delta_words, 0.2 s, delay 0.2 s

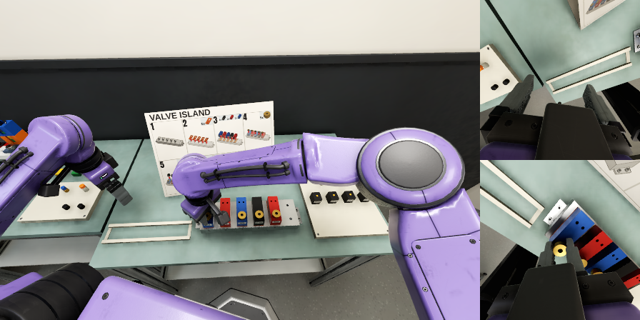R -98 520 236, 0 100 1, 58 0 81, 24. L -358 454 282, 0 100 0, 84 0 -54, 92. Base. Head 14 49. Camera 602, 0 75 66, 100 0 0

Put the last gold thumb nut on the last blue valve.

R right 1 down 2 near 1 cw 52 close 10 L right 0
